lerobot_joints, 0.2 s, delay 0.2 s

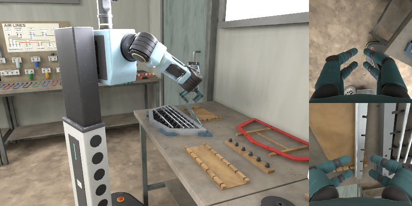R joints 52 18 -52 70 -129 95 73, 547 -117 68, -1 6 -100, -81 58 4, 36, tips 19 -26 111, 19 26 111, -19 26 111, -19 -26 111. L joints 73 78 -79 120 -96 86 -49, 400 323 163, 0 0 -100, 0 -100 0, 12, tips 18 14 131, 19 -14 131, -19 -14 131, -19 14 131. Torso joints 738. Base. Camera -518 -906 467, 66 69 -29, 72 -70 -2
{"right_j1.pos": 51.8, "right_j2.pos": 17.7, "right_j3.pos": -52.1, "right_j4.pos": 69.8, "right_j5.pos": -129.4, "right_j6.pos": 94.7, "right_j7.pos": 73.4, "right_grip.pos": 33, "right_thumb_x.pos": 18.6, "right_thumb_y.pos": -26.2, "right_thumb_z.pos": 110.5, "right_index_x.pos": 18.6, "right_index_y.pos": 26.3, "right_index_z.pos": 110.6, "right_middle_x.pos": -18.6, "right_middle_y.pos": 25.7, "right_middle_z.pos": 110.8, "right_ring_x.pos": -18.6, "right_ring_y.pos": -25.7, "right_ring_z.pos": 110.8, "left_j1.pos": 73.0, "left_j2.pos": 78.4, "left_j3.pos": -79.5, "left_j4.pos": 119.5, "left_j5.pos": -96.1, "left_j6.pos": 86.4, "left_j7.pos": -48.7, "left_grip.pos": 11, "left_thumb_x.pos": 18.5, "left_thumb_y.pos": 14.4, "left_thumb_z.pos": 130.6, "left_index_x.pos": 18.6, "left_index_y.pos": -14.0, "left_index_z.pos": 130.9, "left_middle_x.pos": -18.6, "left_middle_y.pos": -14.3, "left_middle_z.pos": 130.7, "left_ring_x.pos": -18.6, "left_ring_y.pos": 14.2, "left_ring_z.pos": 130.7, "t1.pos": 738.4, "forward.pos": 0.0, "left.pos": 0.0, "turn_left.pos": 0.0}

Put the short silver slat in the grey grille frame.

{"right_j1.pos": 50.7, "right_j2.pos": 16.7, "right_j3.pos": -52.7, "right_j4.pos": 66.9, "right_j5.pos": -130.9, "right_j6.pos": 91.5, "right_j7.pos": 75.4, "right_grip.pos": 33, "right_thumb_x.pos": 18.6, "right_thumb_y.pos": -26.9, "right_thumb_z.pos": 110.6, "right_index_x.pos": 18.6, "right_index_y.pos": 27.1, "right_index_z.pos": 110.4, "right_middle_x.pos": -18.6, "right_middle_y.pos": 25.7, "right_middle_z.pos": 110.9, "right_ring_x.pos": -18.6, "right_ring_y.pos": -25.7, "right_ring_z.pos": 110.9, "left_j1.pos": 73.0, "left_j2.pos": 78.4, "left_j3.pos": -79.5, "left_j4.pos": 119.5, "left_j5.pos": -96.1, "left_j6.pos": 86.4, "left_j7.pos": -48.7, "left_grip.pos": 11, "left_thumb_x.pos": 18.5, "left_thumb_y.pos": 14.6, "left_thumb_z.pos": 130.7, "left_index_x.pos": 18.6, "left_index_y.pos": -14.3, "left_index_z.pos": 131.1, "left_middle_x.pos": -18.6, "left_middle_y.pos": -14.5, "left_middle_z.pos": 130.5, "left_ring_x.pos": -18.6, "left_ring_y.pos": 14.4, "left_ring_z.pos": 130.5, "t1.pos": 738.4, "forward.pos": 0.0, "left.pos": 0.0, "turn_left.pos": 0.0}
